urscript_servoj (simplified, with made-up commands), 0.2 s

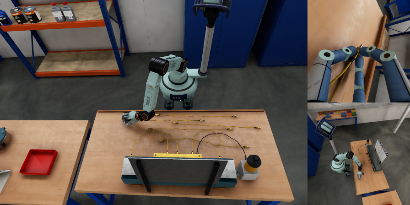R joints 26 41 109 97 -53 32, 339 -415 32, -23 -81 -54, -91 -2 42, 9, tips 0 -14 146, 8 5 145, -11 8 146. Torso joints 280. Base. Camera 1204 -18 1310, -62 -11 -78, -6 99 -10
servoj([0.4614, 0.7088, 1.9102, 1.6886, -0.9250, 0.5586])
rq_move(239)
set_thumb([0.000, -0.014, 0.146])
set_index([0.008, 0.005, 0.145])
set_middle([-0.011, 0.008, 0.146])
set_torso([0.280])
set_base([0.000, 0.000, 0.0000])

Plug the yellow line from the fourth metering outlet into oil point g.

servoj([0.4590, 0.7212, 1.9062, 1.6962, -0.9305, 0.5716])
rq_move(255)
set_thumb([0.000, -0.011, 0.145])
set_middle([-0.009, 0.005, 0.145])
